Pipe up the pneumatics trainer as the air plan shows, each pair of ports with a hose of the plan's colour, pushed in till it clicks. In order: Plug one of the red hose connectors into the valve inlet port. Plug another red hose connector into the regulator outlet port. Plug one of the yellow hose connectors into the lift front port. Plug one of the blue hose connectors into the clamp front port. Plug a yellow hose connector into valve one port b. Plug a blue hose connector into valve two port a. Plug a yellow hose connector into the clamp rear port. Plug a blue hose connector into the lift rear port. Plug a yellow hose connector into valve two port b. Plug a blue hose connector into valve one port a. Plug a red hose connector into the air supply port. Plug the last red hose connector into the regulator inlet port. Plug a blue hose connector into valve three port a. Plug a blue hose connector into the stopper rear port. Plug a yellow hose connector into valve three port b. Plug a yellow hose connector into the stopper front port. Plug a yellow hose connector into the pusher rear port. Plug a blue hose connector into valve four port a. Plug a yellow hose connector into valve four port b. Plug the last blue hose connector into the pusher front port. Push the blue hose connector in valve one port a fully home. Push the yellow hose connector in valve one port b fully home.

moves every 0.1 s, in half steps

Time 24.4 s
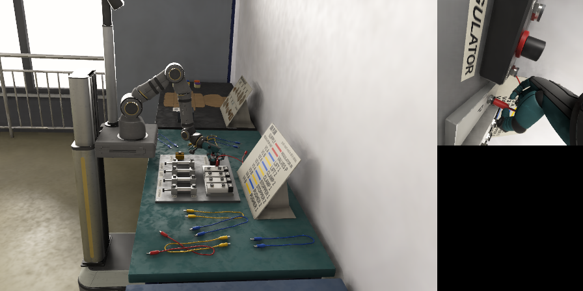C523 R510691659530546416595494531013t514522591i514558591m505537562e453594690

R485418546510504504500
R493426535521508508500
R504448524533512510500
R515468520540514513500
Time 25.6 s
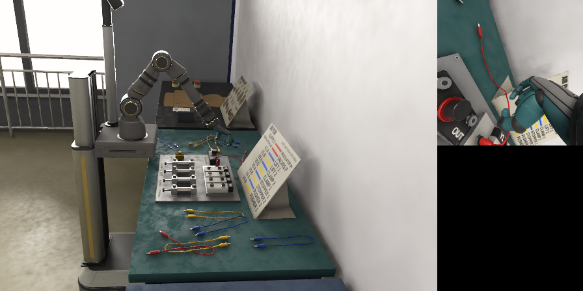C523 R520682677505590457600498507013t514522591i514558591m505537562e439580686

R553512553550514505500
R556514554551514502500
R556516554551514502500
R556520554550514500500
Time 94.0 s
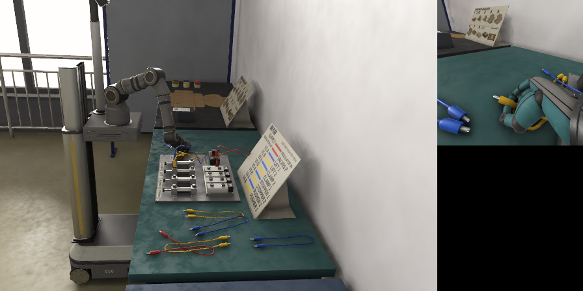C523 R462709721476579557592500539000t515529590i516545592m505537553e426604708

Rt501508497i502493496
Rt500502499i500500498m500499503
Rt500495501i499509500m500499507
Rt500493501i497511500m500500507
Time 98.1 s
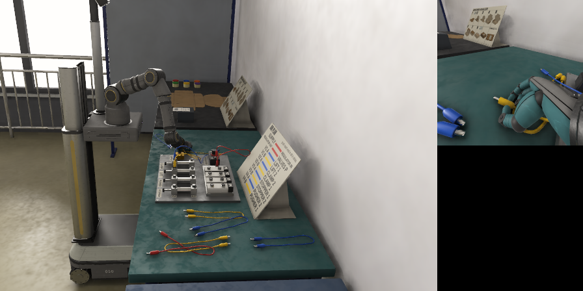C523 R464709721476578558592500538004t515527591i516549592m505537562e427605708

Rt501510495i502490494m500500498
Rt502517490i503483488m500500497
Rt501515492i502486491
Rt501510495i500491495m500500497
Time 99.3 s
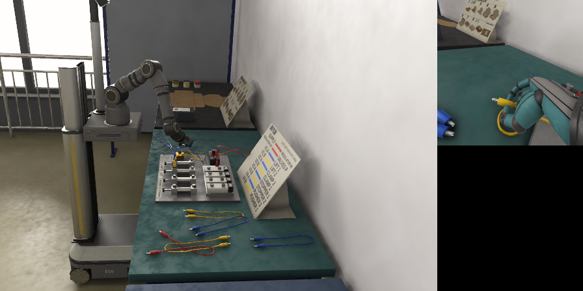C523 R467700714484589543594500535002t514528590i517547591m505537555e421594712

R535446424452508484500t501509496i500491496m500500498
R540448416449508483500m500501498
R544452405450508484500
R546454400448508485500i502491495
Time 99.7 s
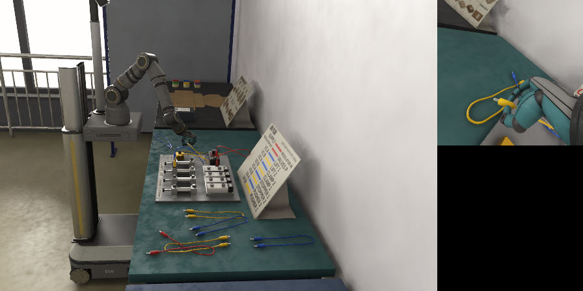C523 R472693701494598519595500531002t514528590i515547592m505538553e416587716

R550456394448510485500
R551458391448508485500t502510495i502491494
R552462387448508485500t502512494i501489493
R554466386448508485500t502514492i500487491
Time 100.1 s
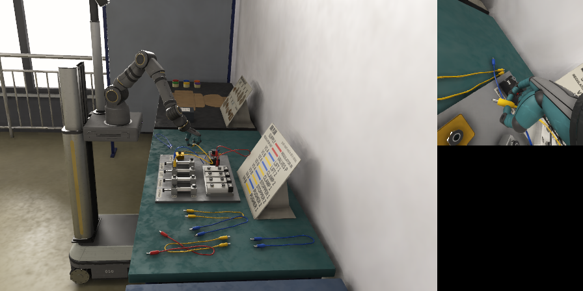C523 R480686684502600493596500527002t514528591i518546592m505538553e414586717

R554472386448510485500t503516491i501486490
R554474386447510488500t503518490i503484489
R551478391447510488500t503519488i503483487
R550484394447510488500t504519488
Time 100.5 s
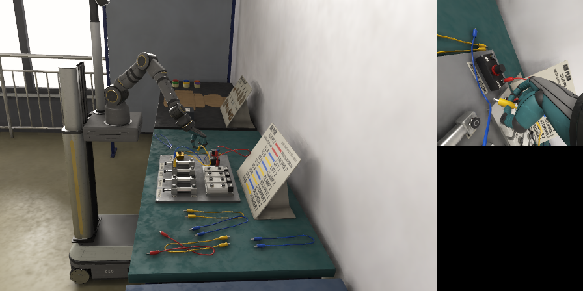C523 R489682665507594466598500522002t513528590i516546592m505538553e417588716

R547490402448508490500
R543496408448508490500
R537502414447510492500
R535506424447510492500
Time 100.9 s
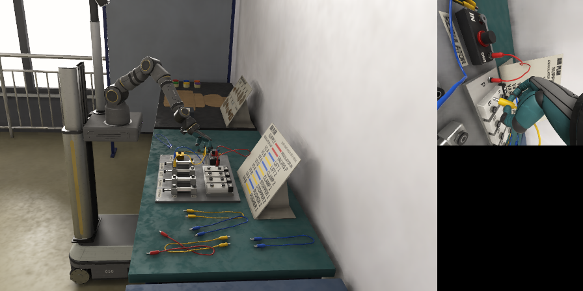C523 R496681650510581442599500517001t514528590i516547592m505538553e422594716

R532508437449508491500
R529510451451506493500
R524514464458504494500
R519518472467504494500
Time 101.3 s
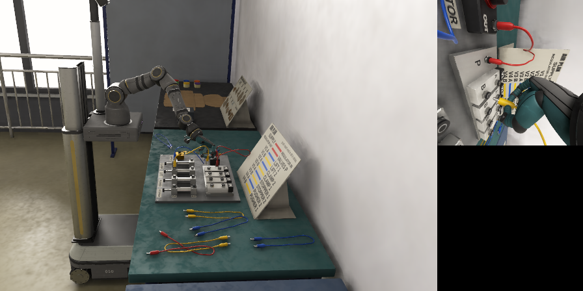C523 R500682640509563423599501513001t514528590i516547592m505538553e432609726

R513516484479502496500
hold
Rt502517490i503484488
Rt501513493i502487491
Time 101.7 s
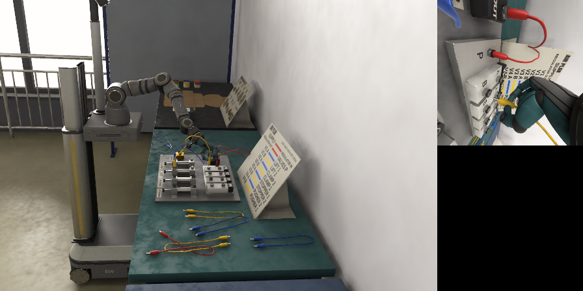C523 R501684638509556418599500512001t514528590i516547592m505538553e435617730

R500502500t501508496i502491495m500500499
hold
hold
Ri496494496
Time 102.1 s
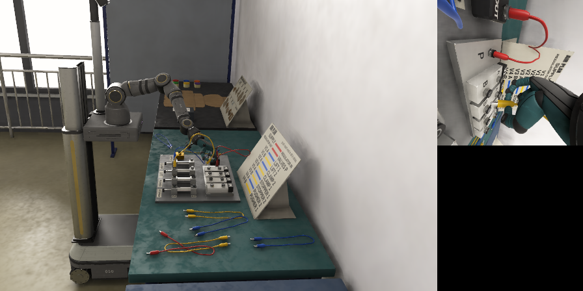C523 R501684638510556418599500512000t512528590i522545591m505538552e435617730

hold
hold
hold
Rt503509496i501492495m500500501
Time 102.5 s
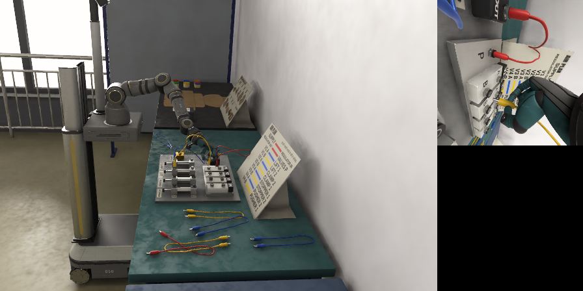C523 R501684638510556418599500512002t513528590i516546591m505538552e435617730

hold
hold
R498500501498506494500
R499502503495510487500
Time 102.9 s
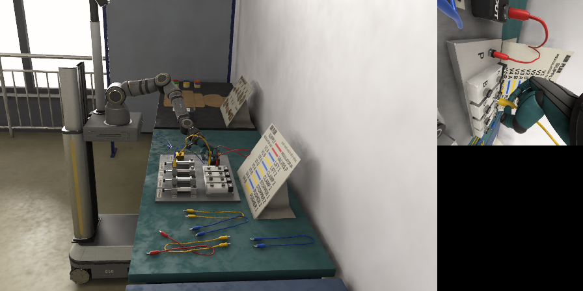C523 R501684638509556418599500511002t513528590i516546591m505538552e435617730

R501502506490514482500
R501504506490516481500
R501504506491514484500
R500506504493510488500t502510495i502491494
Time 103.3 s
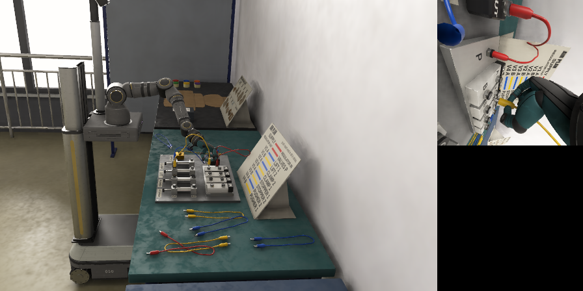C523 R501685639508551415600491504002t513528590i516546591m505538552e436626737

R499504503494506492500t502509496i502491495
R501502502i502492495
hold
hold
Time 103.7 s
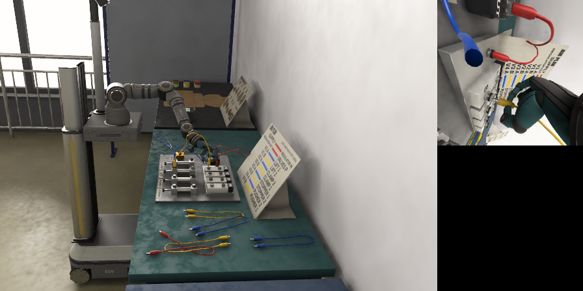C523 R501685639507549413599488501002t513528590i518546591m505538553e436630740

R500500500
hold
hold
hold
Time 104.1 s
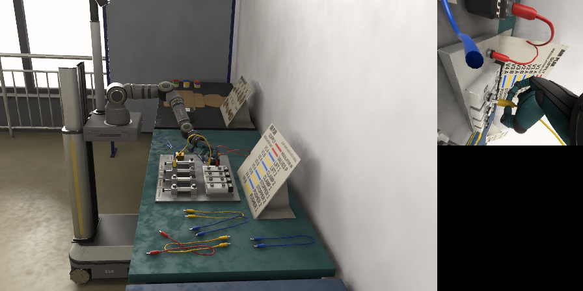C523 R501685639507549413599488501001t513528590i519546591m505538553e436631740

hold
hold
hold
R499500498498506496500
R499500498496514491500
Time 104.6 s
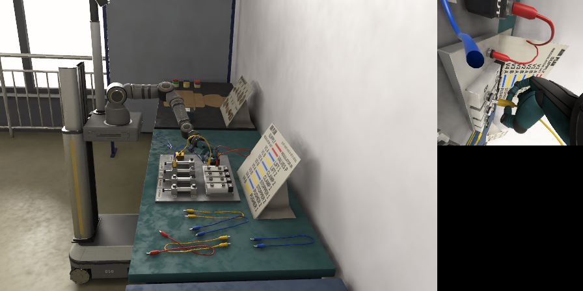C523 R501685639507549413599487500001t513528590i519546591m505538553e436631740

R499500498494520485500
R500498500490524481500
R500498500490524481500
R501498502490524481500t503510495
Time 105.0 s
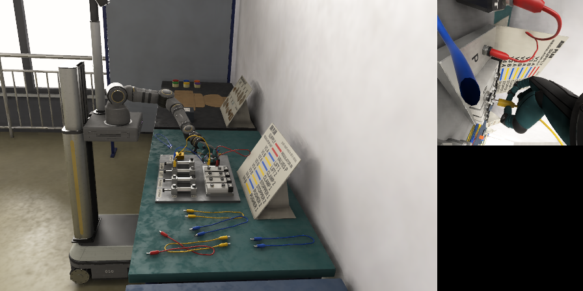C523 R501685639500544410597478489001t513528590i519546591m505538553e435642745

R501498502490520482500t504512494i499490494
R501500502492516486500t504511495i499491495
Rt503509496i499492496
R501500502498506494500
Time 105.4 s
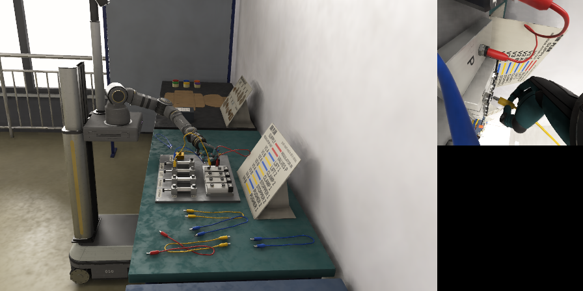C523 R501685639496541409594470482002t514528590i516546591m505538553e432655747

hold
R500500500
hold
hold
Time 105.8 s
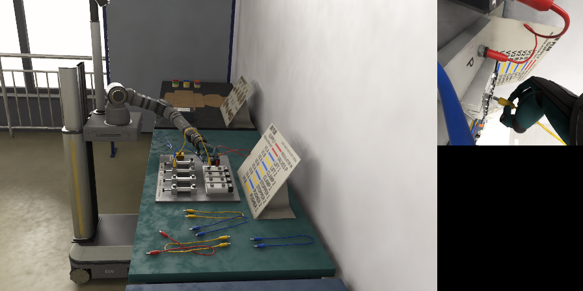C523 R501685639495541409593469481002t514528590i516546591m505538553e431657747

hold
hold
hold
R501500497502500510500
R501500497506500519500
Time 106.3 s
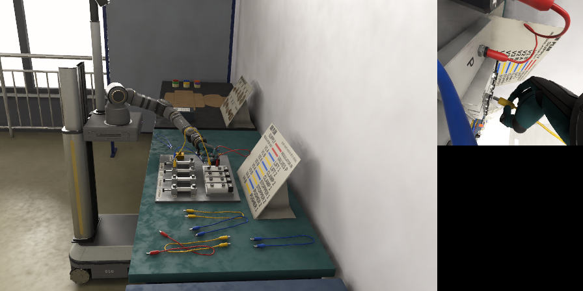C523 R501685639495541409594470481002t514528590i516546591m505538553e431656747

R501498497510500528500
R502498499511500532500
R504498500511498530500t501510495i502491495
R504498500511498526500t501509496
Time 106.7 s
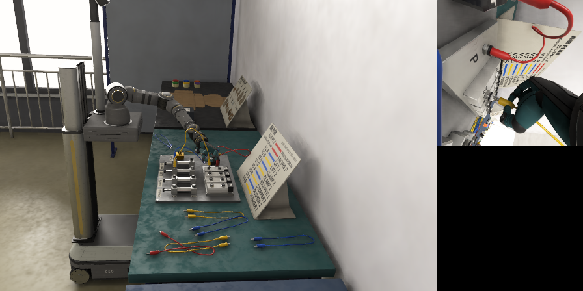C523 R501685639488544411597486480002t514528590i516546591m505538553e435644745

Ri501492495
R500498500504500509500
hold
R500500500
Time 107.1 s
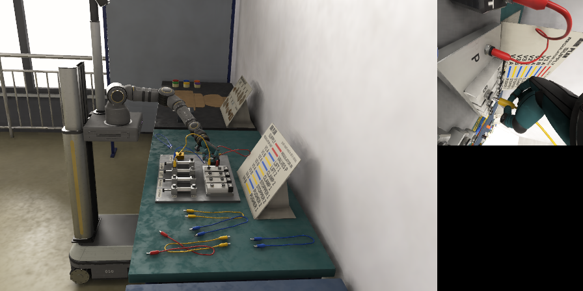C523 R501685639485546412598493480002t513528590i516546591m505538553e436638743

hold
hold
hold
hold
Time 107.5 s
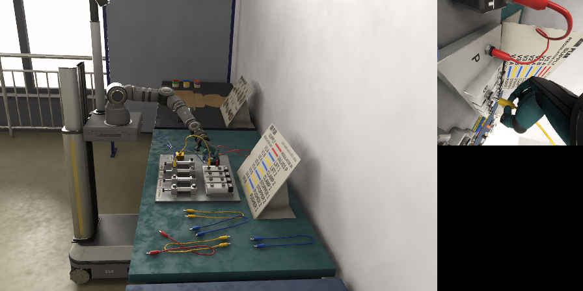C523 R501685639485546412598494480002t513528590i516546591m505538553e436639743

R502502499
R503504501
R503506501
R502506499
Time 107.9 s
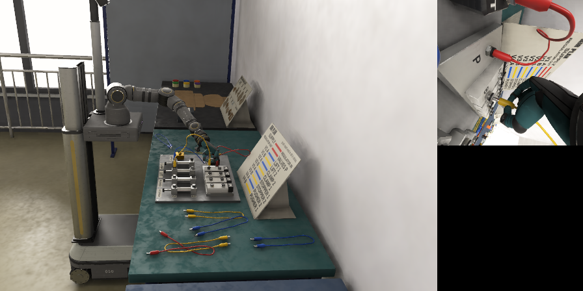C523 R501686639485546412598494480002t513528590i516546591m505538553e436639743

hold
R499506498
R500506500
R500506500
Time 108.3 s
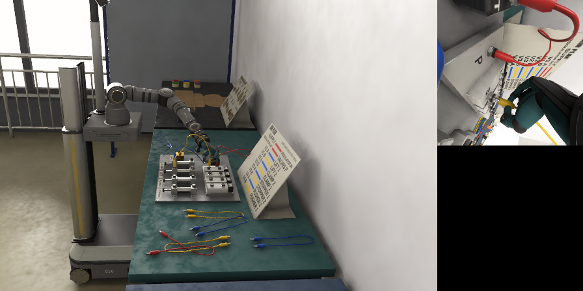C523 R501687639485546412598494480002t513528590i516546591m505538553e436640742

hold
hold
Rt501510495i502491495
Rt501512494i502489494
Rt502514493i503487492
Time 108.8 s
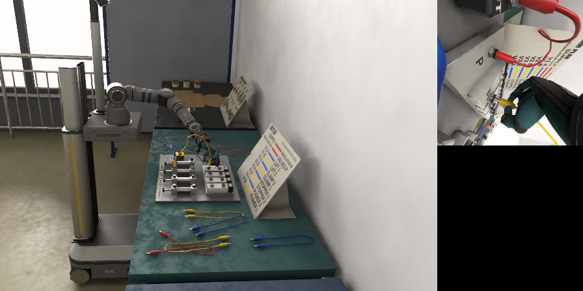C523 R501687639485546412598493480001t512528590i516546591m505538553e436640742

Rt503515492i503486491
Rt503517490i503484489
Rt503515491i503485490
R497500499500500496500t503515492i503486491
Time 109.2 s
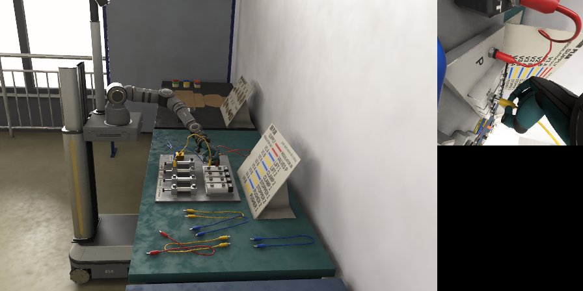C523 R501687639485546412598493480001t512529590i516546591m505538553e436641742

R496500500499500492500t504517491i503484489
R496500500499500487500t504518489i503483487
R496500500499500487500t504519488i504482486
R498504501
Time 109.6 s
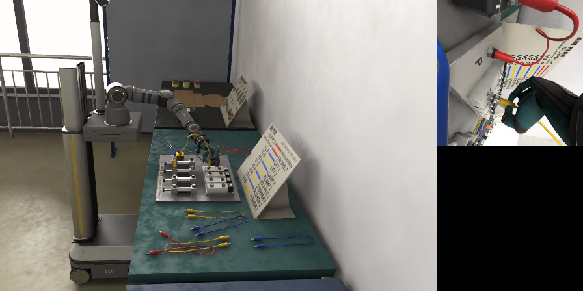C523 R501687639488546412597487480000t512529590i516546591m505538553e435642744

R498508501
R498512501
R497514499
R497516499
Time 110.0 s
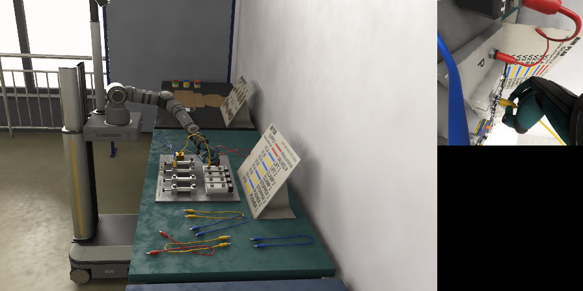C523 R501688639489546412597486480000t511530589i516546591m505538553e435644744

R499516498
hold
hold
R497510499
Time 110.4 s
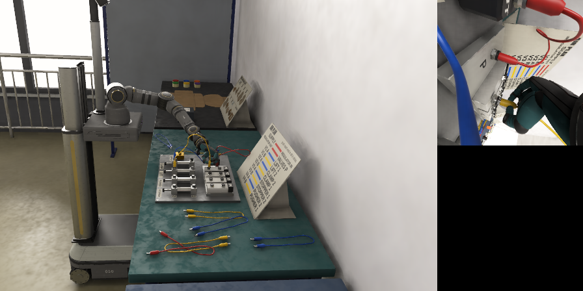C523 R501689639489546412597486480000t510530589i516547591m505538553e435645744

hold
hold
hold
R497506499t507517491i504482488
R497502499t507516491i504483488
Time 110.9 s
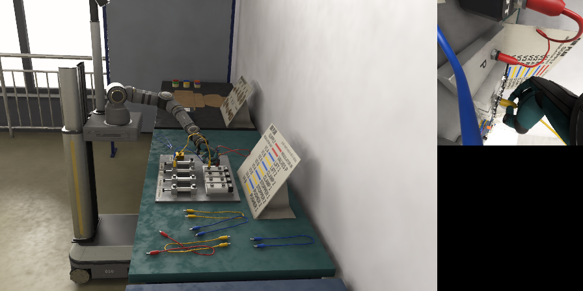C523 R501689639489546412597486480000t510530589i516547591m505538553e435645744

R497498499t506515492i503484489
R499492498
R499488498
R499484498
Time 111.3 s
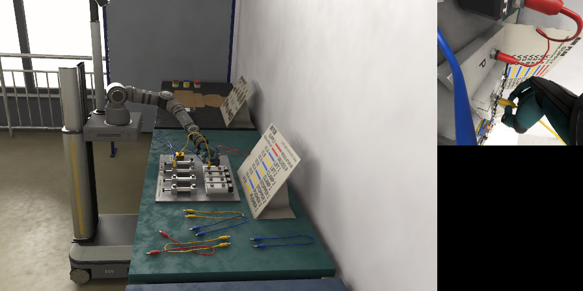C523 R501689639489547412597486480000t512529590i516546591m505538553e435644744

R500480500
R500478500
R501476502i503485490
R499482503t503515492i503486491
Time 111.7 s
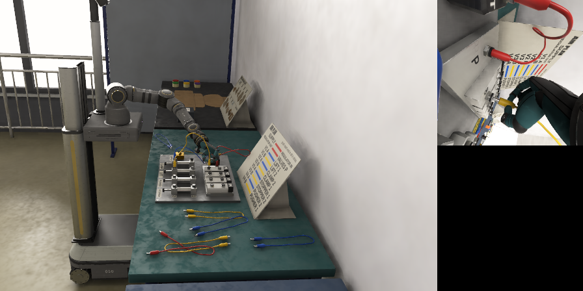C523 R501686639489546412597486480000t512529590i516546591m505538553e435642744

Rt503510495i502490494
Rt502506497i501493496
hold
Rt502507497
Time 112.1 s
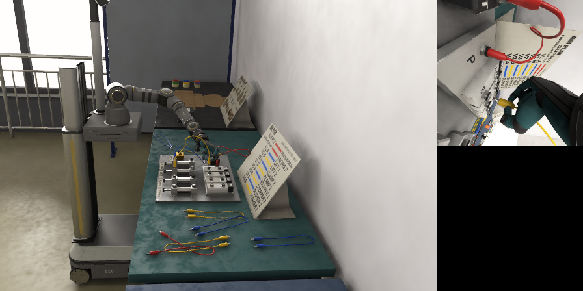C523 R501684639489546412597486480002t512528590i516546591m505538553e435640744

hold
hold
hold
hold
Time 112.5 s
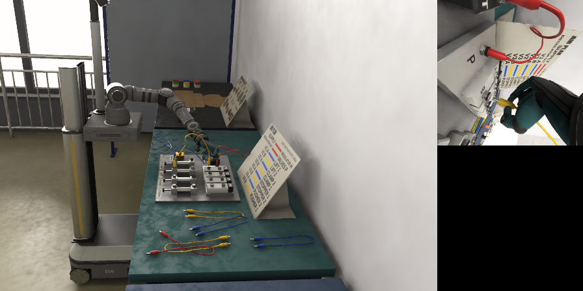C523 R501684639488546412597486480002t513527590i516546591m505538553e435640744

hold
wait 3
R501502497
R501506497
R501508497
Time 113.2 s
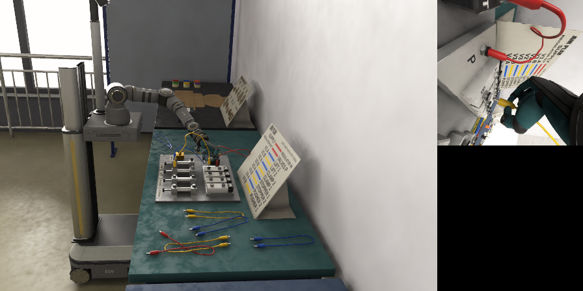C523 R501685639488546412597486480002t513527590i516546591m505538553e435641744

R500508500
R500508500
R500508500
hold
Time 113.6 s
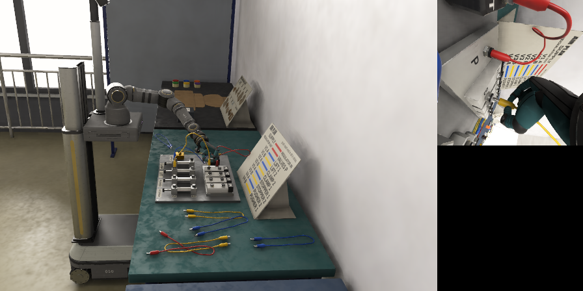C523 R501686639489546412597486480002t513527590i516546591m505538553e435642744

R500506500
R500506500
R500506500
hold
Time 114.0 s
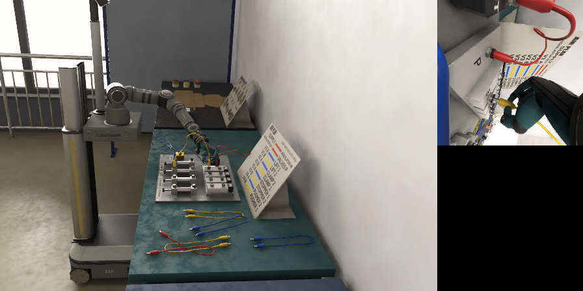C523 R501687639489546412597486480002t513527590i516546591m505538553e435643744

hold
Rt502509496i502492496
Rt502511495i502491495
Rt502513494i502489493
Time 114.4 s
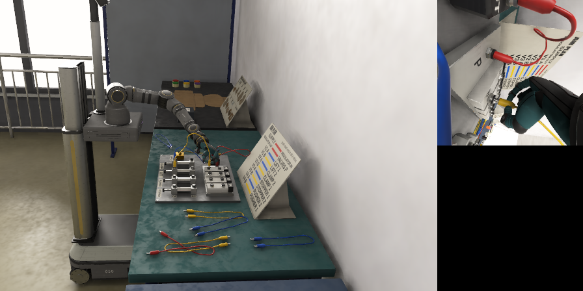C523 R501687639489546412597486480001t512528590i517546591m505538553e435643744

R500500500t503514493i501487492
R499498498t503514493i502487491
hold
Ri503487491
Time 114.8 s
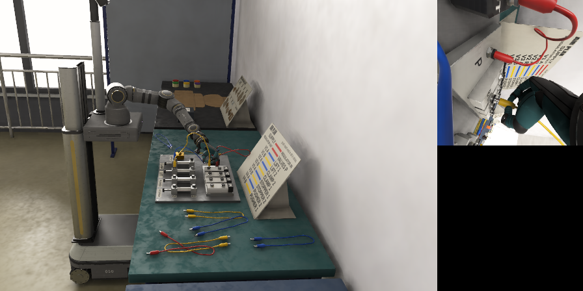C523 R501687639488546412597486480001t512528590i516546591m505538553e435643744

R500498500
hold
Rt503513494i502488493
Rt503508497i502492496
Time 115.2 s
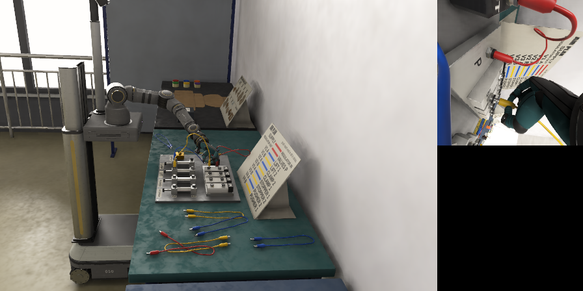C523 R501687639489546412597486480001t512528590i516546591m505538553e435643744

hold
R497504499t502510495i500491494
R497510499t502512494i499489492
R497514499t502514493i497487491
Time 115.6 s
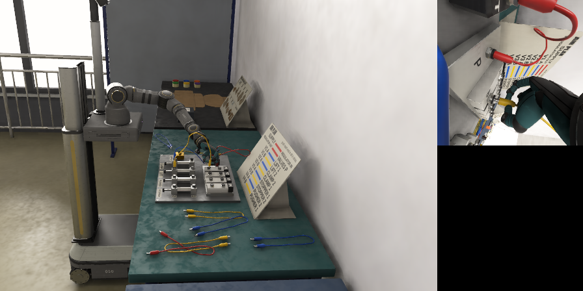C523 R501688639489546412597486480000t512530589i518547592m505538553e435643744

R497516499t503515492i498485489
R499516498t505516491i503482487
R499516498t506518489i504481485
R499514498i504481486
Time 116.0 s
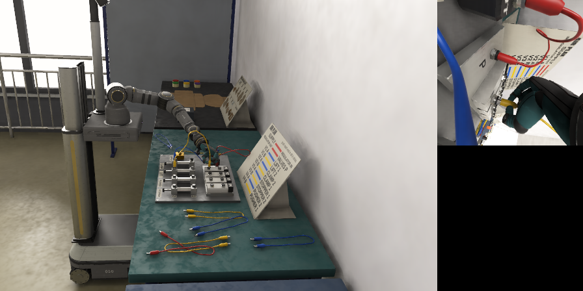C523 R501689639489546412597486480000t510530589i516546591m505538553e435645744

Rt506518490
hold
hold
R497504499
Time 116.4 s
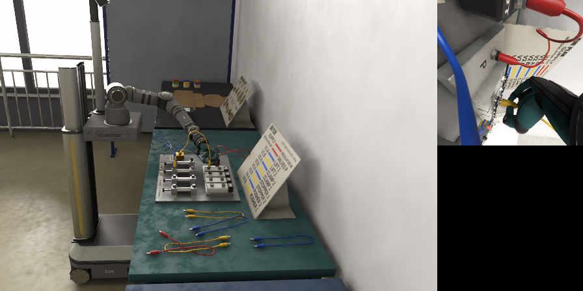C523 R501689639489546412597486480000t510530589i516546591m505538553e435645744

R497500499
R497498499
hold
R499500498
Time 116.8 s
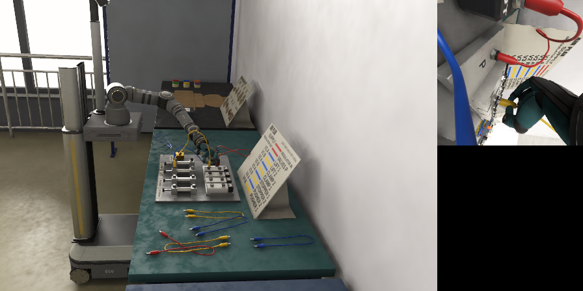C523 R501689639489547412597486480000t511530589i516546591m505538553e435645744

hold
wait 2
R499500498501500497500
R499500498503498497500
R497500497506498493500
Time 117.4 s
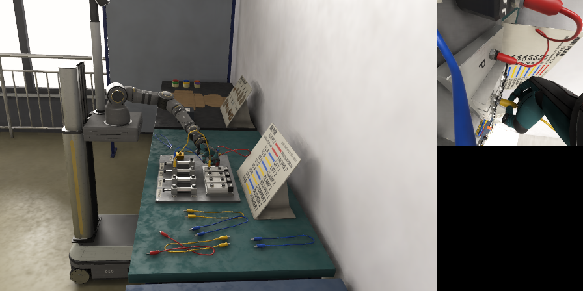C523 R501689639489547413597485480000t511530589i516546591m505538553e435644744

R497500497506498493500
R497504497t506515492i503485489
R499506498t506510495i503488492m500500499
R499508498502500499500t506512494i503486491
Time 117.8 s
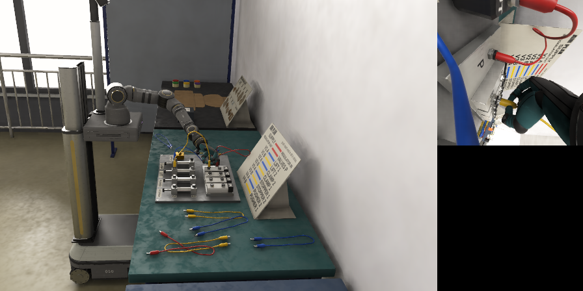C523 R501689639491549413597483481000t511529589i516546591m505538552e435643743

R499510498t506515492i503485489
R500512500t506517491i504483488m500500501
R500514500t506519490i504482487
R500514500
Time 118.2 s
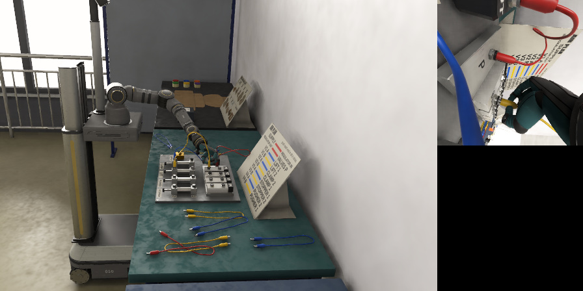C523 R501689639491550414597483480000t511529589i516546591m505538553e435643743

hold
R499512498
hold
hold
